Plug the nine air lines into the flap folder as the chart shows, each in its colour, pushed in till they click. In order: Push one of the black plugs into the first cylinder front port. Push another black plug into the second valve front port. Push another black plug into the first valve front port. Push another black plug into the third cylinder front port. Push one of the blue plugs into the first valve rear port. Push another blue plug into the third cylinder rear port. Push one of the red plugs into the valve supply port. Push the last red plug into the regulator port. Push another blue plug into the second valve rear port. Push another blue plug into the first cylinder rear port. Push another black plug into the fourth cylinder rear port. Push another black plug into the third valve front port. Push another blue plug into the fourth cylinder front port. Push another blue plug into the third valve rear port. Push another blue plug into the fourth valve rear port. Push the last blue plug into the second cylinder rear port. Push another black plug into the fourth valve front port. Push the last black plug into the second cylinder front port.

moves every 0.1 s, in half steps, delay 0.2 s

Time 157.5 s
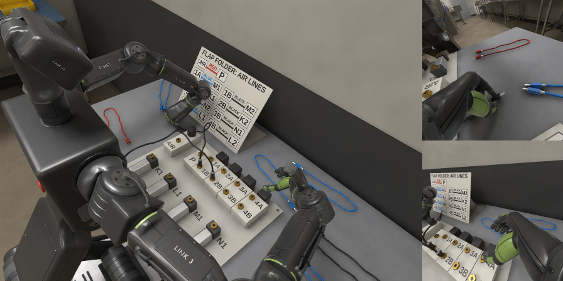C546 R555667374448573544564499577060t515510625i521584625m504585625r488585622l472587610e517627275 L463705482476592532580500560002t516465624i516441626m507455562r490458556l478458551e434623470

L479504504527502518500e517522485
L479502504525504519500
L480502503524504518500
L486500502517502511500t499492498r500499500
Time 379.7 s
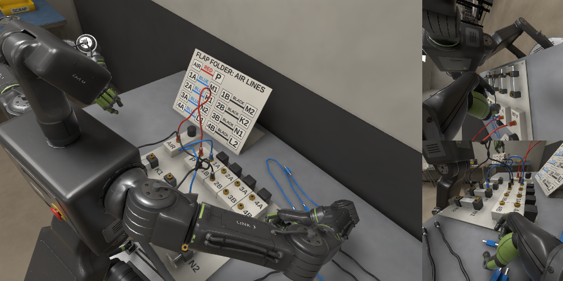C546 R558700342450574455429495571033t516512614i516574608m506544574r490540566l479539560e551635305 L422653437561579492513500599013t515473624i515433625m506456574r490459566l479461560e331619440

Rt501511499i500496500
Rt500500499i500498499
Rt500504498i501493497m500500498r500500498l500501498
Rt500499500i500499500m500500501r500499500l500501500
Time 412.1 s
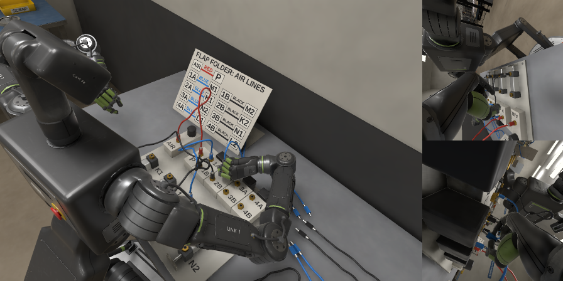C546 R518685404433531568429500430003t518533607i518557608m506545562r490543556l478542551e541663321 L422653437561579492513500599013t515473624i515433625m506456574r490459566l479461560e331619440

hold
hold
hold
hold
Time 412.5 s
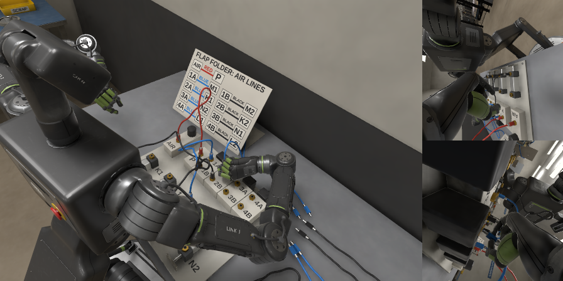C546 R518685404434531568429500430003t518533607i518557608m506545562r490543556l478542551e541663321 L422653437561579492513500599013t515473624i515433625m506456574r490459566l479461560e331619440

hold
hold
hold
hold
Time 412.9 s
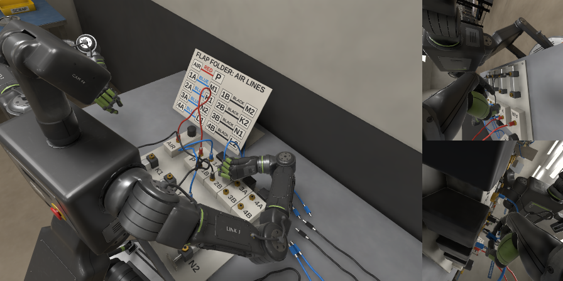C546 R517685404433531568429500430003t518533607i518557608m506545562r490543556l478542551e541663321 L422653437561579492513500599013t515473624i515433625m506456574r490459566l479461560e331619440

hold
hold
hold
hold
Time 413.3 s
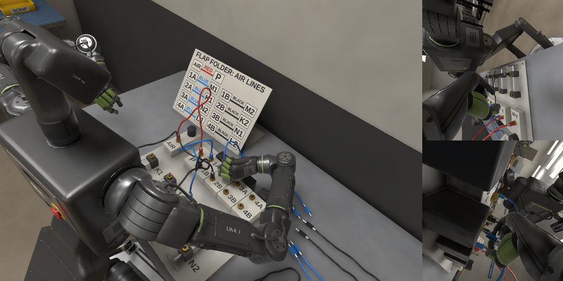C546 R517685404433531568429500430003t518533607i518557608m506545562r490543556l478542551e541663321 L422653437561579492513500599013t515473624i515433625m506456574r490459566l479461560e331619440

hold
hold
hold
hold
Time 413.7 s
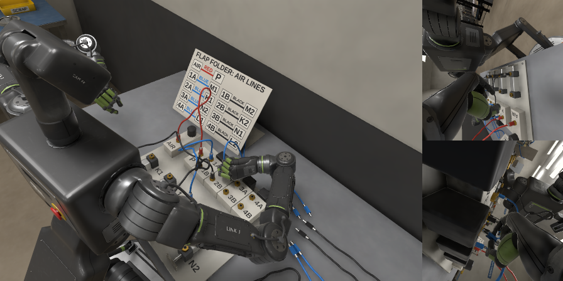C546 R517685404433531568429500430003t518533607i518557608m506545562r490543556l478542551e541663321 L422653437561579492513500599013t515473624i515433625m506456574r490459566l479461560e331619440

hold
hold
Rt500508496i501493497m500500501
hold
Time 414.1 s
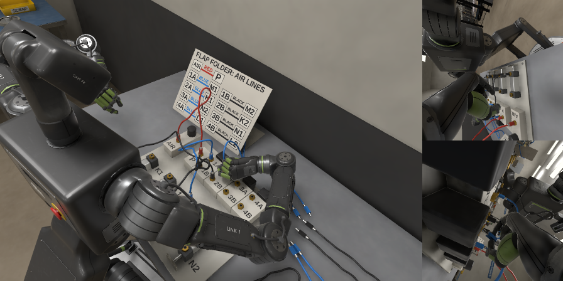C546 R517685404433531568429500430003t518533607i518557608m506545562r490543556l478542551e541663321 L422653437561579492513500599013t515473624i515433625m506456574r490459566l479461560e331619440

hold
hold
hold
hold
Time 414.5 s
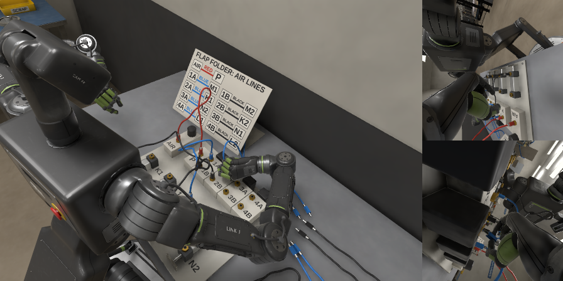C546 R517685404433531568429500430003t518534607i518557608m506545563r490543556l478542551e541663321 L422653437561579492513500599013t515473624i515433625m506456574r490459566l479461560e331619440

hold
hold
hold
hold
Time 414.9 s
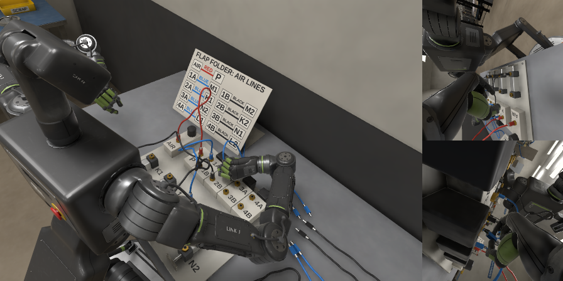C546 R517685404433531568429500430003t518534606i518557608m506545563r490543556l478542551e541663321 L422653437561579492513500599013t515473624i515433625m506456574r490459566l479461560e331619440

hold
hold
hold
hold
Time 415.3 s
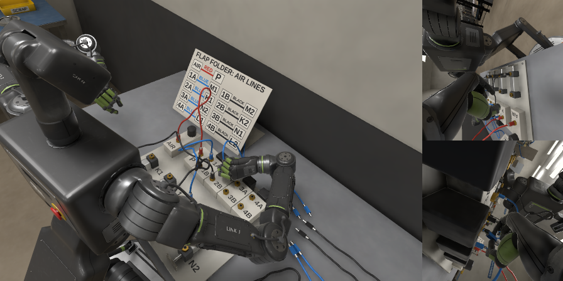C546 R517685404433531568429500430003t518534606i518557608m506545563r490543556l478542551e541663321 L422653437561579492513500599013t515473624i515433625m506456574r490459566l479461560e331619440

hold
hold
hold
hold
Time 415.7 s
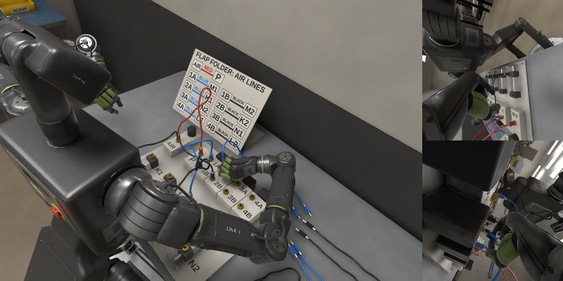C546 R517685404433531568429500430003t518534606i518557608m506545563r490543556l478542551e541663321 L422653437561579492513500599013t515473624i515433625m506456574r490459566l479461560e331619440

hold
hold
hold
hold
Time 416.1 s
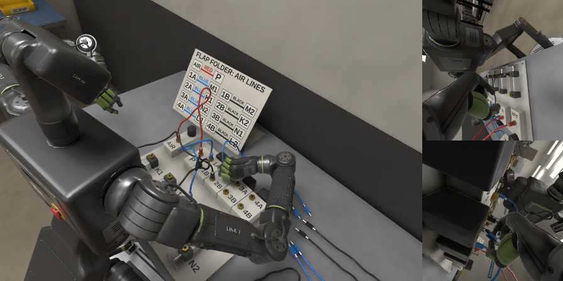C546 R517685404433531568429500430003t518534606i518557608m506545563r490543556l478542551e541663321 L422653437561579492513500599013t515473624i515433625m506456574r490459566l479461560e331619440

hold
hold
hold
hold
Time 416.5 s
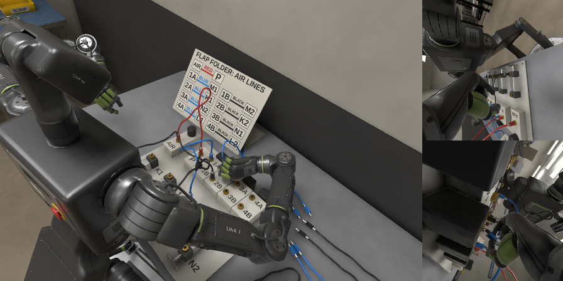C546 R517685404433531568429500430003t518534606i518557608m506545563r490543556l478542551e541663321 L422653437561579492513500599013t515473624i515433625m506456574r490459566l479461560e331619440

hold
hold
hold
hold
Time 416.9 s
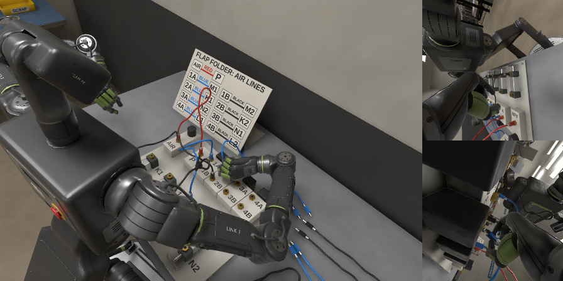C546 R517685404433531568429500430003t518534606i518557608m506545563r490543556l478542551e541663321 L422653437561579492513500599013t515473624i515433625m506456574r490459566l479461560e331619440

hold
hold
hold
hold
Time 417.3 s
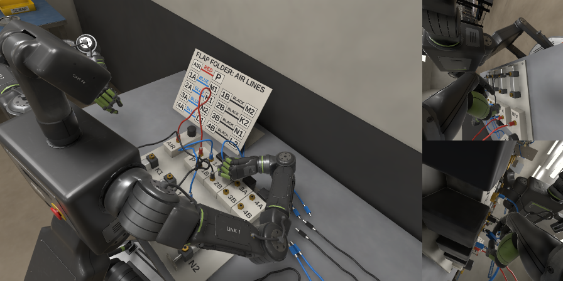C546 R517685404433531568429500430003t518534606i518557608m506545563r490543556l478542551e541663321 L422653437561579492513500599013t515473624i515433625m506456574r490459566l479461560e331619440

R493500511
R487502522
R490502516
hold
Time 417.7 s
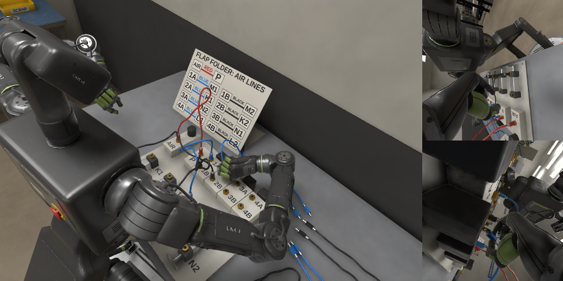C546 R517685406433531568429500430003t518534606i518557608m506545563r490543556l478542551e541663322 L422653437561579492513500599013t515473624i515433625m506456574r490459566l479461560e331619440

R500500497
R500504497
R500506497
R500504497
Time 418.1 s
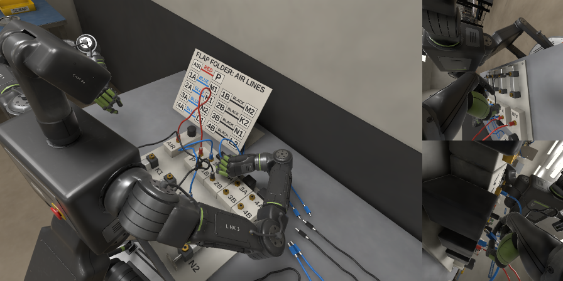C546 R516686407433531568429500430003t518534606i518557608m506545563r490543556l478542551e540664324 L422653437561579492513500599013t515473624i515433625m506456574r490459566l479461560e331619440

R500504497
R500504497
Ri502492495
Rt501509495i502490494
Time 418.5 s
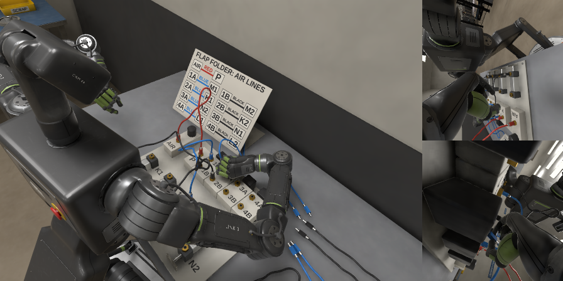C546 R516687407433531568429500430003t517534606i518557608m506545563r490543556l478542551e540664324 L422653437561579492513500599013t515473624i515433625m506456574r490459566l479461560e331619440

Rt501511494i502489493
Rt501512494i502488493
Rt502514493i503486492
R500502494t502515492i503485491
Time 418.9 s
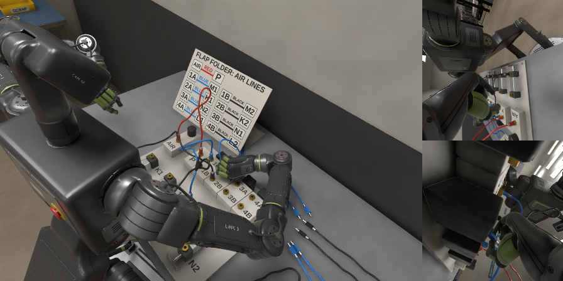C546 R516687407434531568429500430002t517534606i518557608m506545563r490543556l478542551e540664324 L422653437561579492513500599013t515473624i515433625m506456574r490459566l479461560e331619440

R500504494i503484490
R502504496499500498500
R503502495t502516492
R505502493500500497500
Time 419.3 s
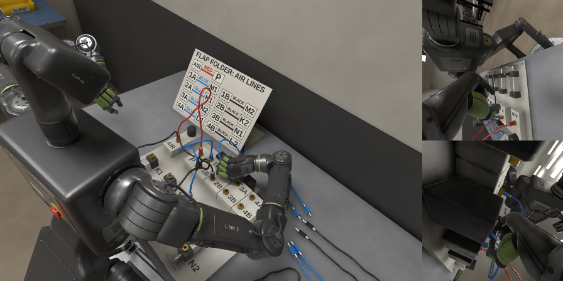C546 R516687407433531568429500430002t517534606i519557608m506545563r490543556l478542551e540664324 L422653437561579492513500599013t515473624i515433625m506456574r490459566l479461560e331619440

R506502492499500496500
R505502490
R507500489499502496500
R508500491499502496500
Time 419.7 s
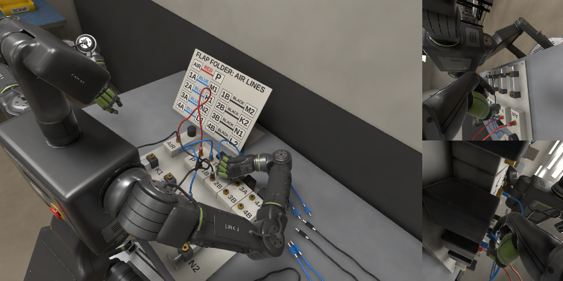C546 R516687407434533568429501430002t517535606i520557608m506545563r490543556l478542551e540664324 L422653437561579492513500599013t515473624i515433625m506456574r490459566l479461560e331619440

R508502491499500496500
R508502491498500494500
R508502491498502494500
R508502491498502494500
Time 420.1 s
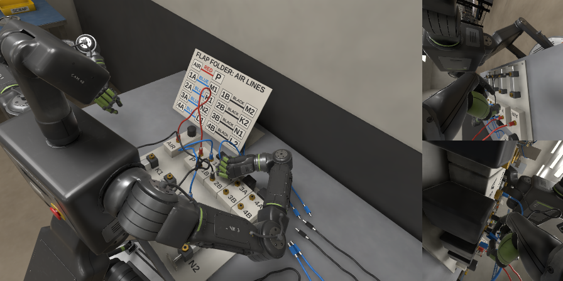C546 R516687406435535568428503430001t516535606i520557609m506545563r490543556l478542551e541663323 L422653437561579492513500599013t515473624i515433625m506456574r490459566l479461560e331619440

R509502489498500494500
R509504489496500493500
R509504489496502493500
R509504489498502494500
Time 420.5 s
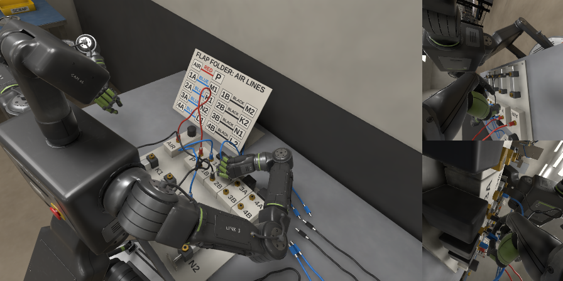C546 R517687405437539568428505431001t516535606i519557609m506545563r490543556l478542551e541662322 L422653437561579492513500599013t515473624i515433625m506456574r490459566l479461560e331619440

R509504489498502494500
R508506491498500494500t505514492
R508510493499500496500
hold
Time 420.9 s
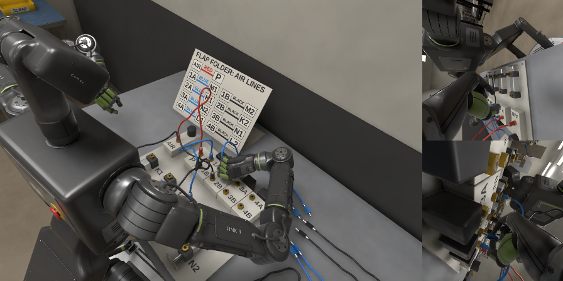C546 R517687404440542568428506431001t516535606i519557609m506545563r490543556l478542551e542661320 L422653437561579492513500599013t515473624i515433625m506456574r490459566l479461560e331619440

hold
R505506493
R503502495
R505500496
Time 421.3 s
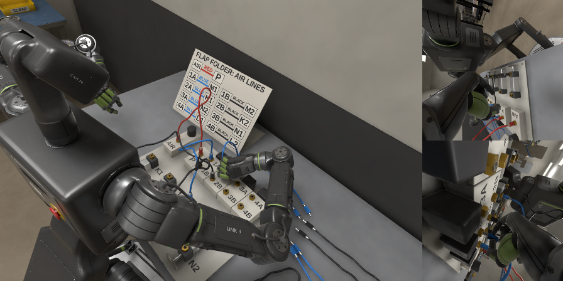C546 R517687404440543568428507431001t516535606i519557609m506545563r490543556l478542551e542661320 L422653437561579492513500599013t515473624i515433625m506456574r490459566l479461560e331619440

R505498496
R502498496
hold
hold
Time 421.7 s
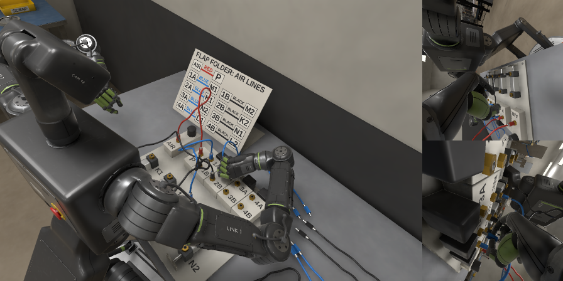C546 R518686404440543567428507431001t517535606i520557609m506545563r490543556l478542551e542661320 L422653437561579492513500599013t515473624i515433625m506456574r490459566l479461560e331619440

Rt502510496i501487492
R500498497t502505498i500491494m500500499r500501500
R500496497i500491494
R500492497
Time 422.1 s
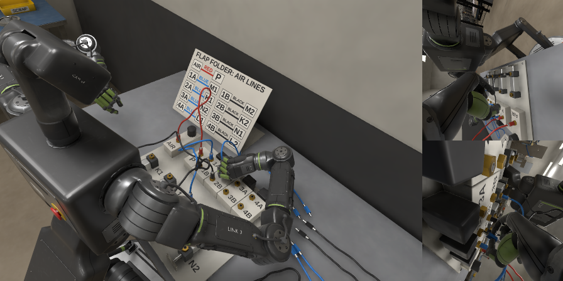C546 R518687404440544567428507431002t518535606i521557609m506545563r490543556l478542551e542661320 L422653437561579492513500599013t515473624i515433625m506456574r490459566l479461560e331619440

R498492501t501507497i502492496
R492494507
R488498510
R485500510
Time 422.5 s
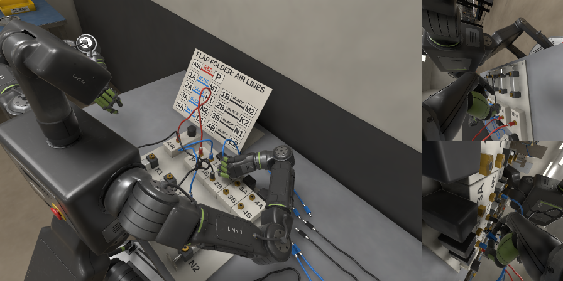C546 R518686405440543567428507431003t519533607i519557608m506545562r490544556l478542551e543661320 L422653437561579492513500599013t515473624i515433625m506456574r490459566l479461560e331619440

R488500508
R494498502
hold
hold
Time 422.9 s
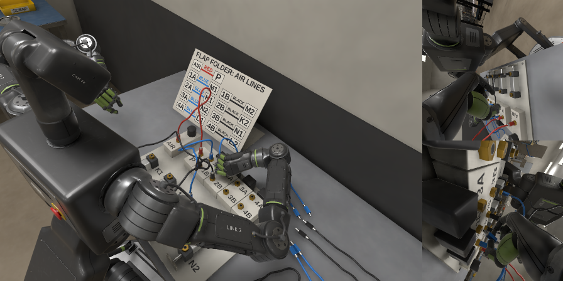C546 R515686407440544567428507431003t519533607i519557608m506545562r490544556l478542551e542662322 L422653437561579492513500599013t515473624i515433625m506456574r490459566l479461560e331619440

hold
R503498500
R505498503
R504500502
R500504497
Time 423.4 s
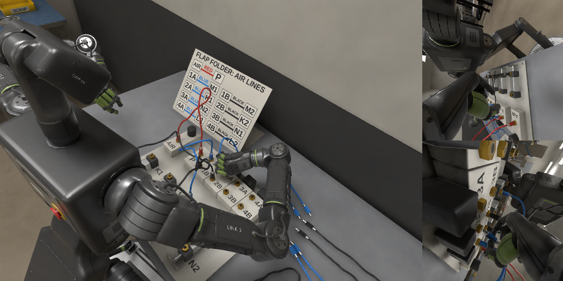C546 R515686407440543567428507431003t519533607i519557608m506545562r490544556l478542551e542662322 L422653437561579492513500599013t515473624i515433625m506456574r490459566l479461560e331619440

R497504497
R499504498
R500504497
R500504497
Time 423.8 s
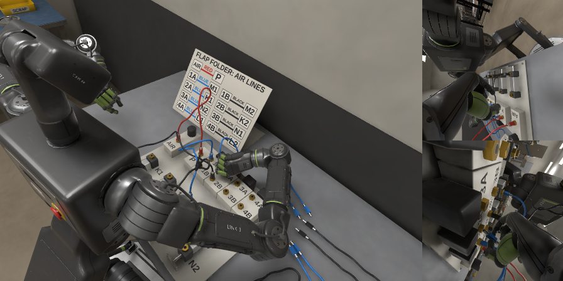C546 R516687407440543567428507431003t519533607i519557608m506545562r490544556l478542551e542662323 L422653437561579492513500599013t515473624i515433625m506456574r490459566l479461560e331619440

Rt500509496i501491494m500500501
Rt501511495i501489493
Rt501513494i502488492
Rt502514493i503487492
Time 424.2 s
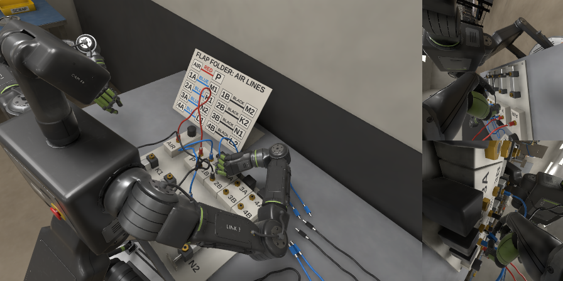C546 R515687408440543568428507431003t519533607i519557608m506545562r490544556l478542551e542662323 L422653437561579492513500599013t515473624i515433625m506456574r490459566l479461560e331619440

Rt502516492i503485491
R502502493
R502504490
R502504490499500498500i503485490
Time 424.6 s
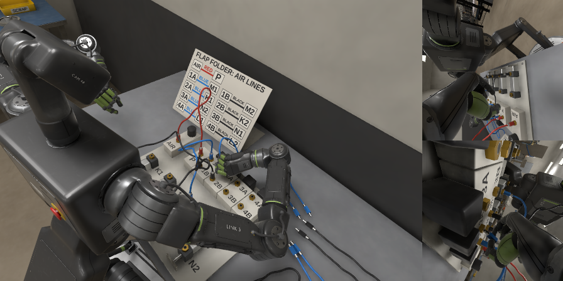C546 R516687408440543567428507431002t518534606i519557608m506545563r490544556l478542551e542662323 L422653437561579492513500599013t515473624i515433625m506456574r490459566l479461560e331619440

R502498493t501514493i502487491
R503498495t502512495i502488493
R502498493502502499500t502513493i502487492
R502498493t502515492i502486491
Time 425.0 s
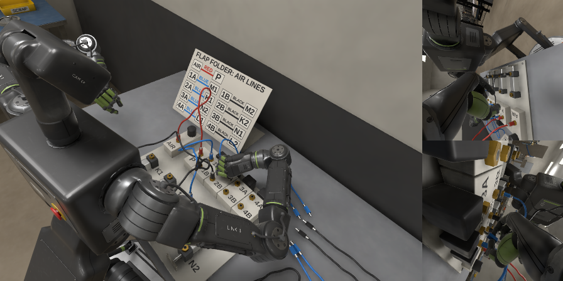C546 R516687406441544567428507431002t518534606i519557608m506545563r490544556l478542551e542662322 L422653437561579492513500599013t515473624i515433625m506456574r490459566l479461560e331619440

R502498493i503485490
R505500493t502516492
R505500493
R505498493
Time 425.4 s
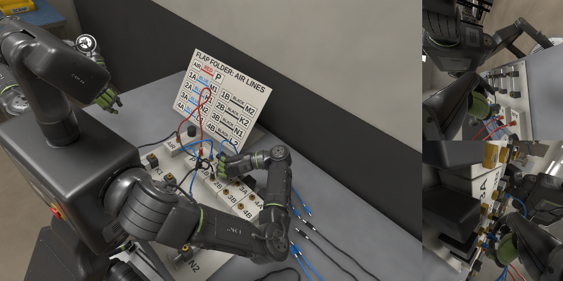C546 R516687406442544568427508432002t518534606i519556608m506545563r490544556l478542551e542662321 L422653437561579492513500599013t515473624i515433625m506456574r490459566l479461560e331619440

R503498492500500497500
R503498492
R503500492
R503500492500502500500
